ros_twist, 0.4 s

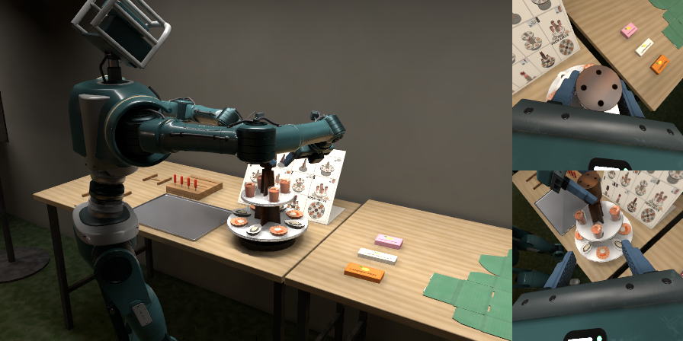R 521 -199 1109, 0 76 -65, 100 0 0, 75. L 532 6 1053, 67 -23 -70, -32 -95 0, 58. Base. Camera -198 -1381 1543, 41 85 -32, 90 -44 0

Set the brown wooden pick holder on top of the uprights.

right_twist: {linear: {x: 0.000, y: 0.000, z: 0.000}, angular: {x: 0.00, y: 0.00, z: 0.00}}
right_gripper: {position: 0.075}
left_twist: {linear: {x: -0.001, y: 0.000, z: -0.019}, angular: {x: 0.00, y: 0.00, z: 0.00}}
left_gripper: {position: 0.050}
cmd_vel: {linear: {x: 0.000, y: 0.000}, angular: {z: 0.000}}
